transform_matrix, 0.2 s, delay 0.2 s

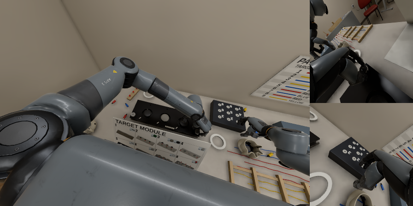R 450 -400 106, 0 1 -100, 100 2 0, 52, tips 17 12 124, 27 81 124, 6 81 125, -13 40 67. L 384 -175 59, 0 0 -100, 36 93 0, 14, tips 17 -24 123, 25 -66 125, 6 -44 69, -13 -40 61. Base. Head 17 57. Camera 116 20 686, 52 16 -84, 29 -96 0
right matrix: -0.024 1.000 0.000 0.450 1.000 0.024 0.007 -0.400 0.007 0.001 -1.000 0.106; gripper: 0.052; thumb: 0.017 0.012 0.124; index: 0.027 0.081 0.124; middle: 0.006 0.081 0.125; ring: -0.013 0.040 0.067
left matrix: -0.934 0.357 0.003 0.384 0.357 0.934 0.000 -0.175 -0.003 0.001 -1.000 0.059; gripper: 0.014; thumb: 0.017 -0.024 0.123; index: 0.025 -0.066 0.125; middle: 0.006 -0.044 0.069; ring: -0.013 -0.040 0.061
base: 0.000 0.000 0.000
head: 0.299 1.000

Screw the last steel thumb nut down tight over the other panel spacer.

right matrix: -0.024 1.000 0.000 0.451 1.000 0.024 0.006 -0.399 0.006 0.000 -1.000 0.106; thumb: 0.017 0.013 0.124; ring: -0.013 0.040 0.068
left matrix: -0.726 0.688 0.003 0.383 0.688 0.726 -0.004 -0.177 -0.004 -0.001 -1.000 0.059; gripper: 0.000; thumb: 0.017 -0.031 0.122; index: 0.024 -0.059 0.123; middle: 0.006 -0.044 0.065; ring: -0.013 -0.041 0.058
